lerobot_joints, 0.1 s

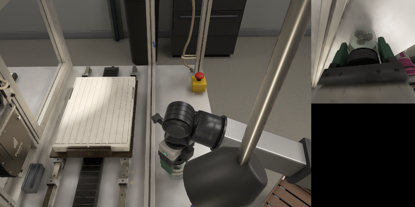R joints -31 104 164 181 0 -104 31, 677 442 7, 0 0 -100, 0 -100 0, 65. Camera 431 759 654, 50 -49 -71, -71 -71 -1
{"j1.pos": -31.0, "j2.pos": 104.0, "j3.pos": 164.2, "j4.pos": 180.8, "j5.pos": -0.2, "j6.pos": -104.0, "j7.pos": 30.9, "grip.pos": 69}

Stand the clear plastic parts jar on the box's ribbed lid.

{"j1.pos": -30.9, "j2.pos": 105.1, "j3.pos": 167.1, "j4.pos": 183.6, "j5.pos": -0.2, "j6.pos": -105.2, "j7.pos": 30.8, "grip.pos": 59}
